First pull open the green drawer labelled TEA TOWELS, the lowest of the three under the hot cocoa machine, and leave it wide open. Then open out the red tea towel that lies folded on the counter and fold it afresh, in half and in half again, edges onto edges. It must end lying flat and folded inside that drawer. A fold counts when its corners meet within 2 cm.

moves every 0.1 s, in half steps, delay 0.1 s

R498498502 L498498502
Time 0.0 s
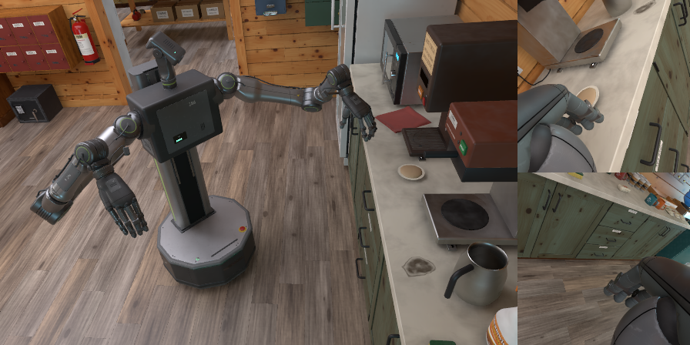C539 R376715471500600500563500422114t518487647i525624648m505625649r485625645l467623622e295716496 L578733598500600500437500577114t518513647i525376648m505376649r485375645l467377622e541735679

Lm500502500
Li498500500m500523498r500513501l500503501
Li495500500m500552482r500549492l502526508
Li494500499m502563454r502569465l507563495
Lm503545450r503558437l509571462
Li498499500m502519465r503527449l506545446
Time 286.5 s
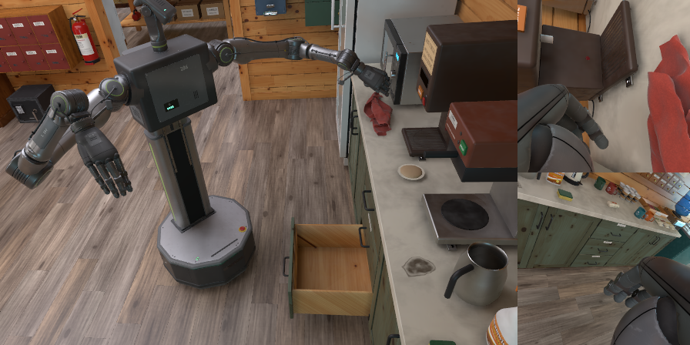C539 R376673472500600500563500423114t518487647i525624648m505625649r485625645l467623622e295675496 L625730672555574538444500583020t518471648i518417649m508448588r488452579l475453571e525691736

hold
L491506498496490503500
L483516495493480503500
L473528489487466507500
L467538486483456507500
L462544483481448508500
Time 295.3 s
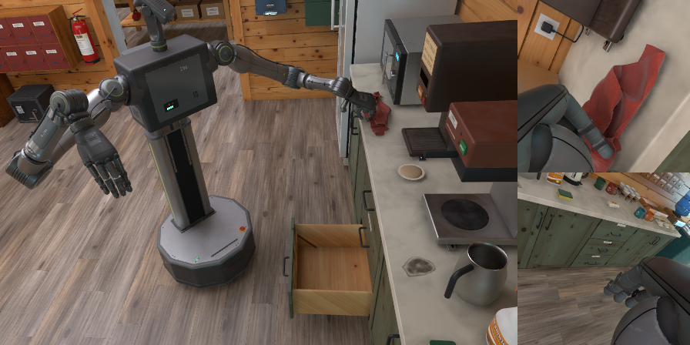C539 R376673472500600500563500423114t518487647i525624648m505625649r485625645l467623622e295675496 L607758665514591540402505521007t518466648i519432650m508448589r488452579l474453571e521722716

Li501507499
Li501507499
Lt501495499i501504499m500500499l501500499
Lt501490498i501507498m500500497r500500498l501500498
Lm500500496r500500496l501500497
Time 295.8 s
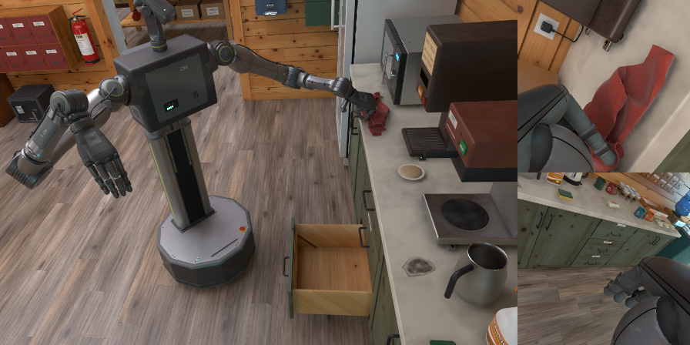C539 R376673472500600500563500423114t518487647i525624648m505625649r485625645l467623622e295675496 L606758665513591540402505521002t518465648i520441649m508448588r488452579l475453571e521722716

Lm500500496l500500497
Lt501489498i501504499m500500496r500500497l500500497
Lr500499497l500499498
Lm500500498l500499498
Lt501489498i500501500
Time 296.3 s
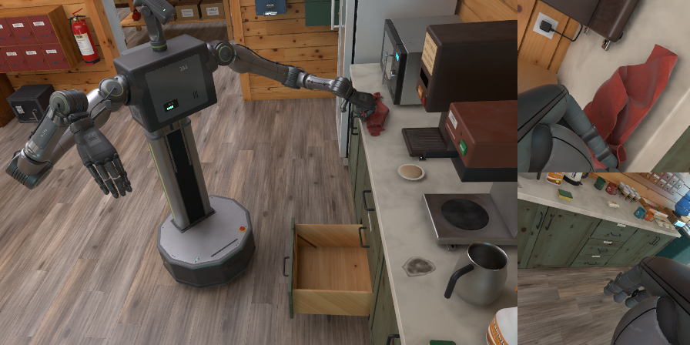C539 R375673472500600500563500423114t518487647i525624648m505625649r485625645l467623622e295675496 L606758665513591540402504521000t517463648i522448646m508448582r488452574l475453567e521722716

hold
Li500501499
Li500502499
Lt501489497
hold
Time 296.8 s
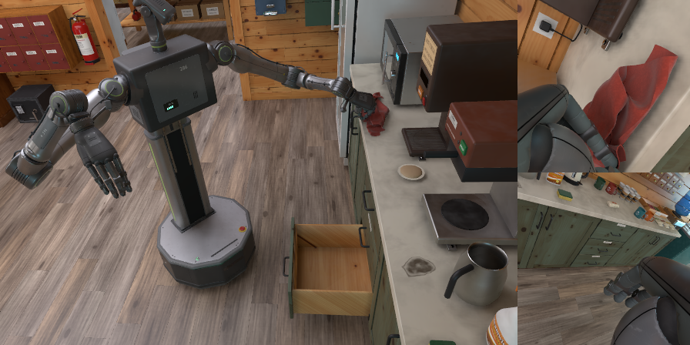C539 R375673471500600500563500423114t518487647i525624648m505625649r485625645l467623622e295675496 L606758665512591540402504521000t517462649i521447647m508448582r488452573l474452565e521722716

hold
L503484504t501491497i500499500
L503468504500502498500t501498499i498488503m500500503r500500502l500500502
L501458504501512496500t500507499i497477503m500500506r500501505
L497462507505524495500t500512501i497476502m500500506r500501506
L492472510507540495500i498483501m500500503r500500503l500500502
L490482514509552492500i499490500m500500501r500500502l500500502
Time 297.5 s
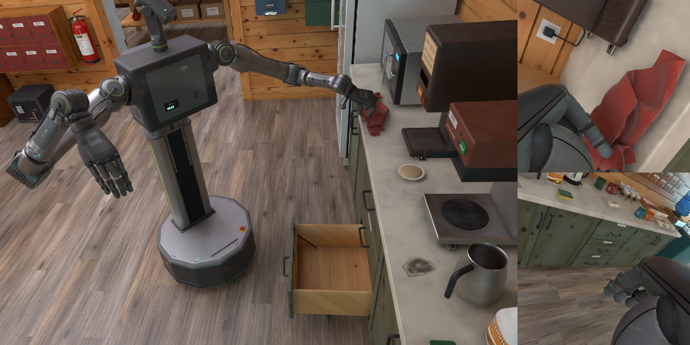C539 R376673472500600500563500423114t518487647i525624648m505625649r485625645l467623622e295675496 L607754665517590541404506527014t517468648i518424650m508448588r489453578l474452567e522717721

L489490514511560492500
L489494514510564490500l500500501
L489496516510566490500l501501501
L489494516510566490500
L489494516510568490500
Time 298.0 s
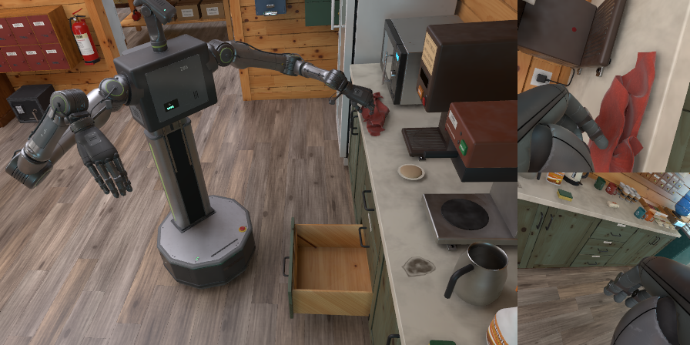C539 R376673472500600500563500423114t518487647i525624648m505625649r485625645l467623622e295675496 L606752668537585536423507563020t517471649i518417649m508448588r489453579l474453570e518707738

L489494516510568490500l500500501
L489494518511568492500
L492494520511566492500
L492494520509564492500
L493494518509560492500
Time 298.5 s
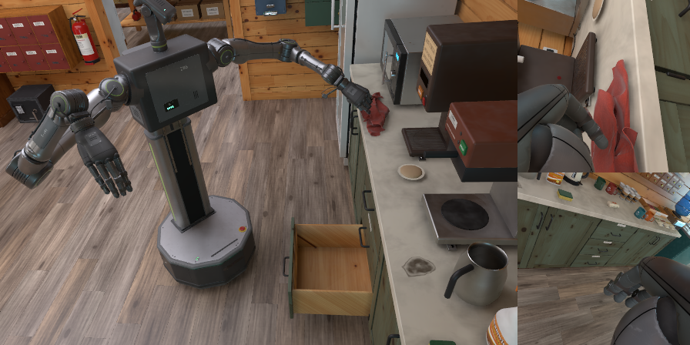C539 R376673472500600500563500423114t518487647i525624648m505625649r485625645l467623622e295675496 L605751670556580522458504591020t517471649i518417649m508448588r489453579l475453571e514692750

L495494517507552493500
L496494513505540493500
L500494510503526495500
hold
L498496502
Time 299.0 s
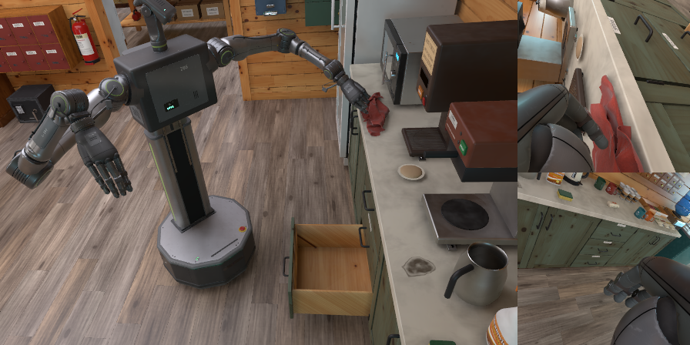C539 R376673472500600500563500423114t518487647i525624648m505625649r485625645l467623622e295675496 L605750672563577508487501599020t517471649i518417649m508448588r489453579l475453571e513685753

hold
hold
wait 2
L498504498500506500500
L497512496500512500500
L497520496500516500500
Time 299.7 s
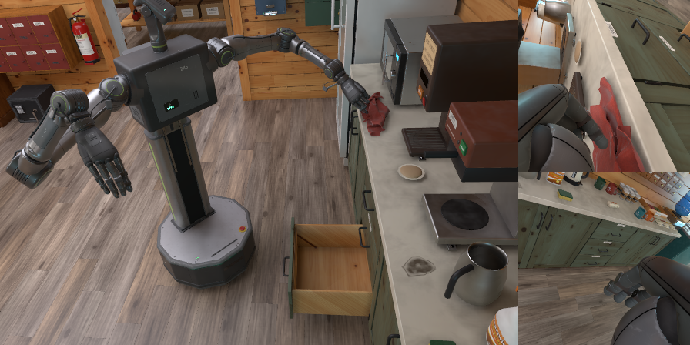C539 R376673472500600500563500423114t518487647i525624648m505625649r485625645l467623622e295675496 L605751672564577506489501599020t517471649i518417649m508448588r489453579l475453571e513686753

L499522494500516498500
L499522496498512498500
L499520496498510500500
L500520498
L500518500500502500500
